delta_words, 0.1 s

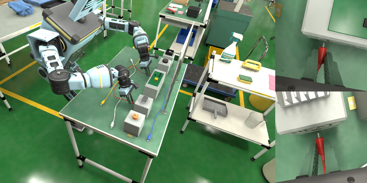R 38 757 709, 32 94 -13, -37 0 -93, 13. L 161 758 1001, 32 94 -13, -38 0 -93, 13. Base. Camera 816, 7 69 72, 99 -10 0

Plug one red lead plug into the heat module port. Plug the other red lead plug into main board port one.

R right 4 near 3 tipaway 0 close 13 L right 5 up 1 near 2 close 13 B500500500
